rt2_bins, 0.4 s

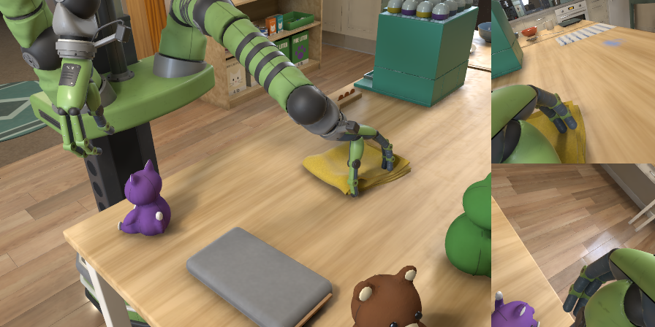R 545 -354 218, -12 23 -97, 43 -87 -26, 43, tips 15 12 146, 23 69 144, 7 70 144. L 843 108 25, 28 9 -96, -4 -99 -11, 104, tips 15 17 144, 23 -100 144, 6 -103 144. Camera 1297 -665 613, -64 56 -53, 69 72 -6

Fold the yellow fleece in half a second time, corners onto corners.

0 128 128 128 128 128 128 162 128 128 128 128 128 128 128 128 128 131 145 152 128 130 132 100 128 120 127 128 141 128 128 140 128
